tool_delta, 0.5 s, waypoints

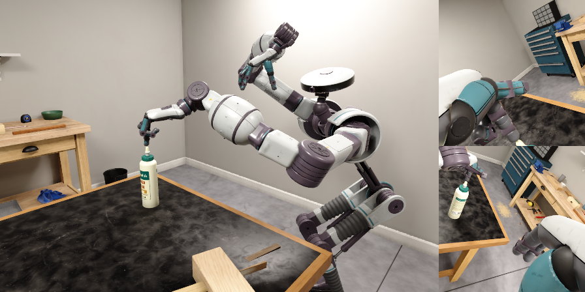R 177 120 1327, 0 100 0, -100 0 -3, 119, tips 21 -13 152, 30 130 154, 6 130 155. L -252 298 1026, -34 94 -1, 89 33 31, 0, tips 73 -103 113, 24 -70 156, 8 -55 93. Camera 557, 0 29 96, 100 -1 0

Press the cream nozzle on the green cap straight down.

R500500500 L499503509500500500500t459546489i501509497m500500500
